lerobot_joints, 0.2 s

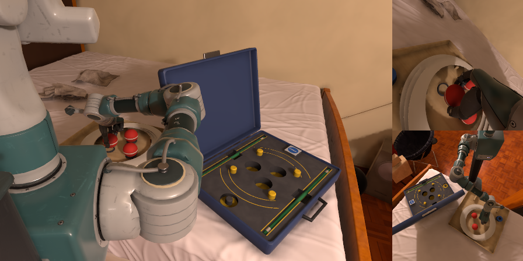R joints 90 11 -105 77 55 -67 85, 652 63 68, 0 0 -100, 99 -11 0, 53, tips 15 10 124, 24 78 126, 6 78 125, -10 41 58, -21 40 53. Torso joints 583. Base. Camera -210 -178 648, 84 -9 -53, -9 -100 4
{"j1.pos": 89.5, "j2.pos": 11.4, "j3.pos": -105.2, "j4.pos": 77.2, "j5.pos": 54.6, "j6.pos": -67.0, "j7.pos": 84.7, "grip.pos": 55, "thumb_x.pos": 15.2, "thumb_y.pos": 10.1, "thumb_z.pos": 124.4, "index_x.pos": 24.1, "index_y.pos": 78.4, "index_z.pos": 125.5, "middle_x.pos": 6.4, "middle_y.pos": 77.9, "middle_z.pos": 125.3, "ring_x.pos": -9.8, "ring_y.pos": 40.9, "ring_z.pos": 58.4, "little_x.pos": -21.2, "little_y.pos": 39.8, "little_z.pos": 53.2, "t1.pos": 582.9, "forward.pos": 0.0, "left.pos": 0.0, "turn_left.pos": 0.0}

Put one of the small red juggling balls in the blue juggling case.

{"j1.pos": 91.8, "j2.pos": 18.7, "j3.pos": -104.3, "j4.pos": 90.4, "j5.pos": 54.8, "j6.pos": -72.9, "j7.pos": 89.7, "grip.pos": 40, "thumb_x.pos": 15.7, "thumb_y.pos": 18.4, "thumb_z.pos": 123.7, "index_x.pos": 23.0, "index_y.pos": 75.0, "index_z.pos": 124.7, "middle_x.pos": 6.4, "middle_y.pos": 73.6, "middle_z.pos": 124.5, "ring_x.pos": -9.9, "ring_y.pos": 41.3, "ring_z.pos": 57.9, "little_x.pos": -21.2, "little_y.pos": 40.8, "little_z.pos": 52.2, "t1.pos": 582.9, "forward.pos": -0.1, "left.pos": 0.1, "turn_left.pos": 0.0}
